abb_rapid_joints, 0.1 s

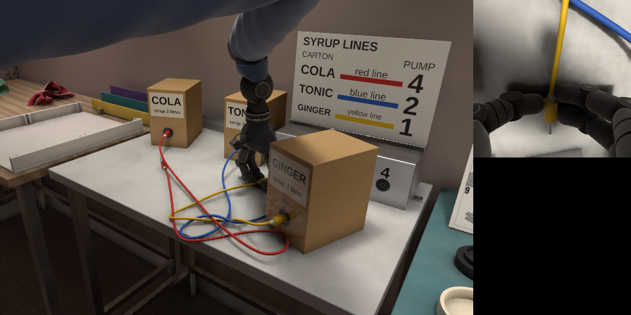R joints 105 13 -117 90 -65 9 74, 835 28 852, 10 0 -99, -4 100 0, 12, tips 0 -20 158, 15 12 159, -15 17 160. Torso joints 630. Base. Camera 312 -643 1295, 51 76 -40, 84 -55 2
MoveAbsJ [105.1,13.0,-117.0,89.8,-65.0,8.9,74.3], vmax, fine, tool0;
g_MoveTo 12.0;
Set_thumb [0.0,-20.2,158.1];
Set_index [15.2,11.6,158.5];
Set_middle [-15.2,17.0,159.7];
Set_torso [630.0];
Set_base [0.0,0.0,0.0];

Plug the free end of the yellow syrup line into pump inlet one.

MoveAbsJ [105.1,13.0,-117.1,89.9,-64.9,8.7,74.3], vmax, fine, tool0;
g_MoveTo 10.9;
Set_thumb [0.0,-17.2,157.1];
Set_index [15.2,12.1,159.0];
Set_middle [-15.2,15.5,159.1];
